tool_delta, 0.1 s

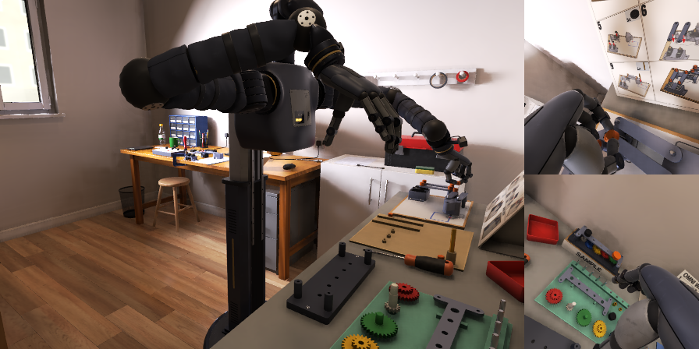R 171 74 575, 0 100 0, 81 0 -59, 96, tips 15 -12 123, 21 106 124, 4 106 125, -13 107 122, -28 104 102. L 685 293 1106, 2 100 1, -97 3 -24, 3, tips 17 -33 106, 18 -58 108, 7 -45 63, -10 -43 56, -22 -42 51. Base. Camera 388, 0 22 97, 100 0 0

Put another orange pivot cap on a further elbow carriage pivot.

R500500500t500500500 L501468509501500500497t500497498i501506497m500500500r500500500l500500500
